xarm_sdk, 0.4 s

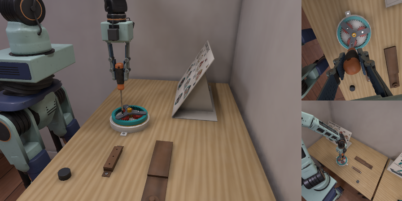R 345 36 220, 0 0 -100, 100 -2 0, 31. Base. Camera 600 -701 466, -17 89 -42, 98 19 -1
arm.set_servo_cartesian([344.5, 36.2, 219.9, -179.8, 0.1, 88.8])
arm.set_gripper_position(193)
base.move(0.0, 0.0, 0.0)

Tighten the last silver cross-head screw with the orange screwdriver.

arm.set_servo_cartesian([341.2, 33.7, 220.4, -180.0, -0.3, 140.2])
arm.set_gripper_position(124)
base.move(-0.1, 0.1, 0.0)
